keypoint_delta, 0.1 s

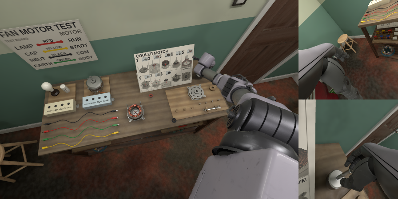R 404 837 648, 1 100 0, 68 -1 74, 31, tips 15 24 125, 23 70 125, 5 70 125, -11 40 66, -27 38 60. L -314 755 -351, 0 100 0, 91 0 -42, 96, tips 15 12 123, 26 -105 124, 5 -106 125, -16 -106 122, -40 -102 103. Base. Head -57 65. Camera 953, 0 91 42, 100 0 0

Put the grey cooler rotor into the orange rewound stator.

R500503500503501504497500498t500501500i500500500m500500500r500500500l500500499 L500500500t500500500i500500500m500500500 B500500500
